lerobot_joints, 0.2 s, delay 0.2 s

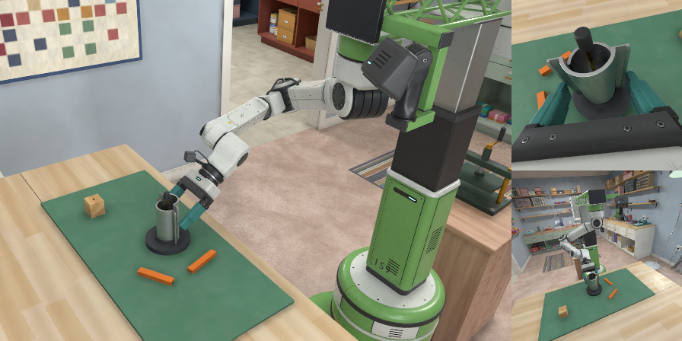R joints 112 69 -107 125 -139 37 27, 724 -211 85, 82 1 -58, 1 -100 0, 83. Torso joints 506. Base. Camera 1248 676 840, -57 -64 -51, -77 63 7
{"j1.pos": 111.8, "j2.pos": 69.4, "j3.pos": -107.3, "j4.pos": 124.9, "j5.pos": -138.6, "j6.pos": 36.9, "j7.pos": 27.1, "grip.pos": 88, "t1.pos": 505.6, "forward.pos": 0.0, "left.pos": 0.0, "turn_left.pos": 0.0}

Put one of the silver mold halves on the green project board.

{"j1.pos": 112.7, "j2.pos": 69.9, "j3.pos": -107.2, "j4.pos": 125.3, "j5.pos": -137.0, "j6.pos": 36.5, "j7.pos": 27.5, "grip.pos": 68, "t1.pos": 505.7, "forward.pos": 0.0, "left.pos": -0.1, "turn_left.pos": 0.0}
